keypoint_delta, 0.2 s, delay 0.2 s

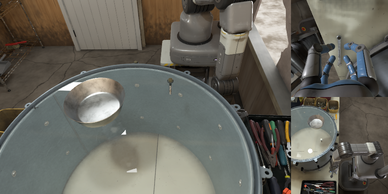R 211 691 475, 0 100 1, -89 0 -45, 35, tips 0 -24 123, 24 0 123, 0 24 123, -24 0 123. Camera 751, -6 72 69, 100 8 0

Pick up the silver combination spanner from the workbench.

R497520499505501501496500497t500500500i500500500m500500500r500500500
